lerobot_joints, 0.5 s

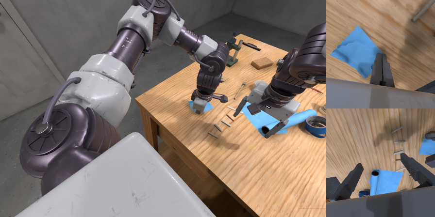R joints 128 -13 -141 88 -30 39 -165, 511 51 126, 0 0 -100, 0 100 0, 104. L joints 103 37 -124 105 -62 0 -95, 501 247 -5, 6 2 -100, -94 -33 -6, 0. Torso joints 772. Camera 104 57 556, 41 45 -79, 74 -67 0
{"right_j1.pos": 128.3, "right_j2.pos": -13.4, "right_j3.pos": -140.5, "right_j4.pos": 88.0, "right_j5.pos": -30.1, "right_j6.pos": 38.8, "right_j7.pos": -164.5, "right_grip.pos": 100, "left_j1.pos": 102.6, "left_j2.pos": 37.2, "left_j3.pos": -124.2, "left_j4.pos": 104.7, "left_j5.pos": -61.6, "left_j6.pos": -0.4, "left_j7.pos": -95.4, "left_grip.pos": 0, "t1.pos": 771.9}

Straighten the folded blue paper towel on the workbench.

{"right_j1.pos": 128.5, "right_j2.pos": -13.2, "right_j3.pos": -140.3, "right_j4.pos": 88.4, "right_j5.pos": -30.1, "right_j6.pos": 38.6, "right_j7.pos": -164.4, "right_grip.pos": 100, "left_j1.pos": 103.9, "left_j2.pos": 37.8, "left_j3.pos": -123.4, "left_j4.pos": 105.8, "left_j5.pos": -63.1, "left_j6.pos": 1.3, "left_j7.pos": -92.6, "left_grip.pos": 18, "t1.pos": 771.7}
